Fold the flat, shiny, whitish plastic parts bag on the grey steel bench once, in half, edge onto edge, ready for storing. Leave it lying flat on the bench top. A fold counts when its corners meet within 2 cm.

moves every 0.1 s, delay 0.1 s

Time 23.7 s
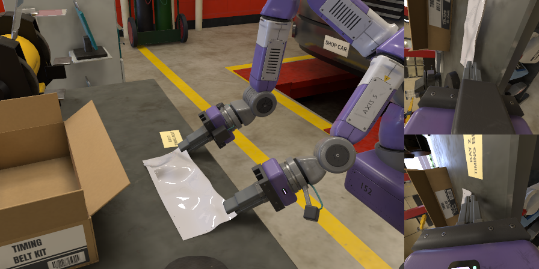C529 R486624454416549478546587520002e552522468 L512623396413548488546587520002e607538422

hold
hold
hold
hold
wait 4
Le495495495
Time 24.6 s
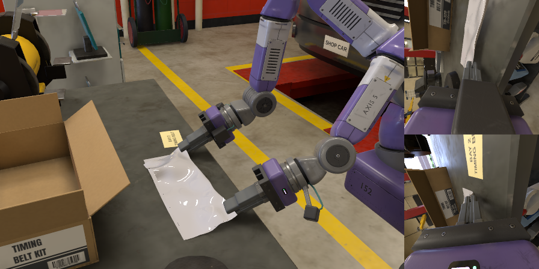C529 R486624454416549478546587520002e552522468 L512623396413548488545587520002e607538423

Le492491490
R500500500500500500512 L500500500500500500512e492491490
hold
R500499501 L500499500
L500500500
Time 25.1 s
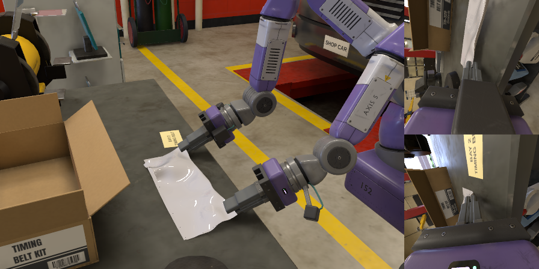C529 R486624454416549478546587520007e552522468 L512623396413548488545587520014e604535419

hold
hold
hold
hold
R503499501 L502499501
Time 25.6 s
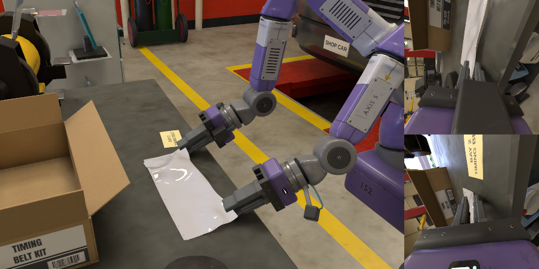C529 R486624454416549478546587520014e552522468 L512623396413548488545587520014e604535419

R508498503 L508498503
R514496506 L514496506
R519491509501500500500 L520491509e514484498
R521486510502500498500 L521486510501500497500e513473489
R519481508503500493500 L519480508503500493500e514465483
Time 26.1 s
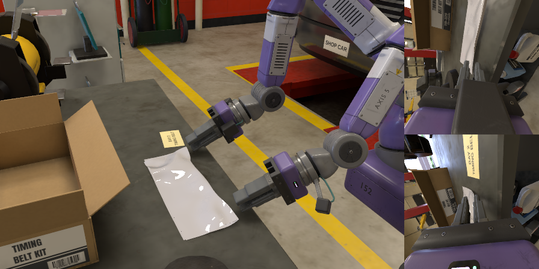C529 R494620458416551479547586521014e558517470 L519619399414550488547586520014e610528418

R514478505504499489507 L514478506505500489507e514464478
R507478502505499488500 L507478502505500488500e510467475
R502480501505500488517 L502480501505500488517
R500482500505500488500 L500481500505500488500
R500485500505500489523 L500485500505500489524
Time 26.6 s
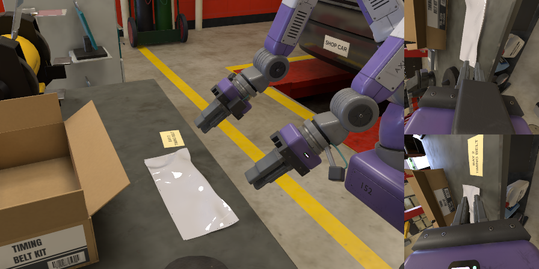C529 R497609459429569483563572528029e576503467 L524608401427568494564572528026e615512406

R500488500504500491500 L500488500504500491500
R500491501503500494500 L500492500502500494500
L499496500
R500499501500501499500
hold
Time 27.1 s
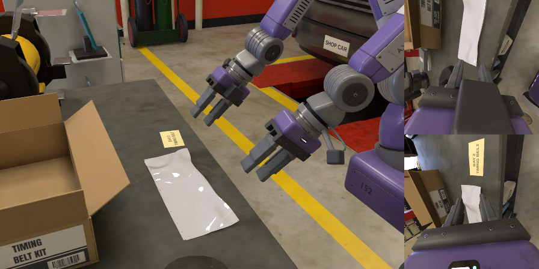C529 R498605460436576487570564531038e580501466 L524605401433574496570565530038e616508401

hold
R500500499
hold
hold
hold
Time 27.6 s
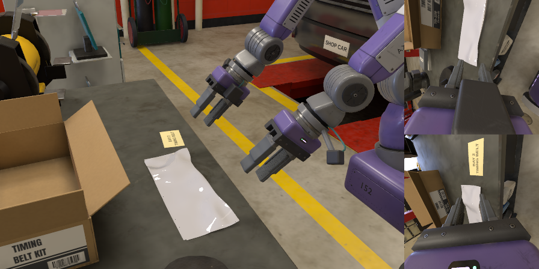C529 R498605459436576487570564531038e580501466 L523605401433574496570565530038e616508401

hold
hold
hold
hold
hold
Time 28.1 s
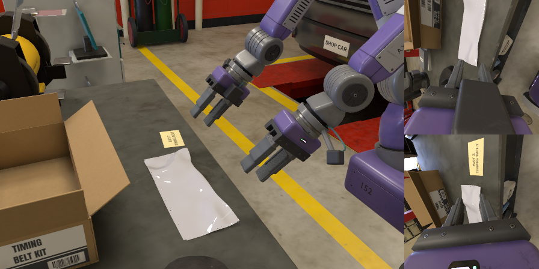C529 R498605459436576487570564531038e580501466 L523605401433574496570565530038e616508401

hold
hold
hold
hold
hold
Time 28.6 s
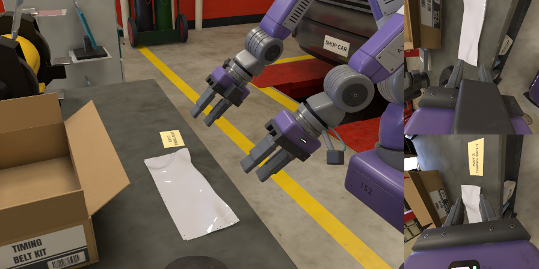C529 R498605459436576487570564531038e580501466 L523605401433574496570565530038e616508401

done
